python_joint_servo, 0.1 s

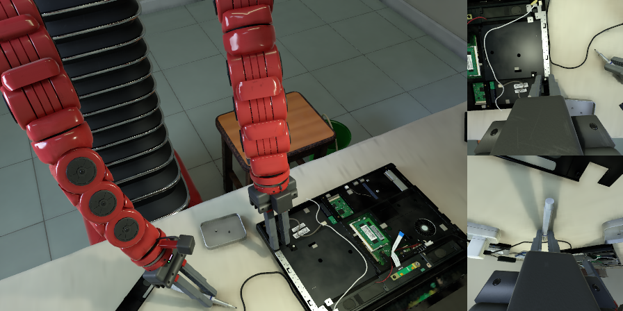R joints -9 28 0 -13 86 -7 64, 721 30 15, 43 44 -79, -71 71 1, 11. L joints 41 32 -30 -13 -2 -7 23, 693 198 54, 34 1 -94, 5 -100 0, 14. Torso joints 732. Camera 1018 -49 763, -60 27 -75, 43 91 -1
right.servo_j([-0.155, 0.489, 0.005, -0.220, 1.498, -0.127, 1.122])
right.gripper.move(0.011)
left.servo_j([0.721, 0.566, -0.517, -0.229, -0.037, -0.129, 0.408])
left.gripper.move(0.014)
torso.move(0.732)

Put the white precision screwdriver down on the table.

right.servo_j([-0.154, 0.489, 0.004, -0.219, 1.491, -0.126, 1.130])
right.gripper.move(0.000)
left.servo_j([0.720, 0.567, -0.517, -0.230, -0.037, -0.129, 0.409])
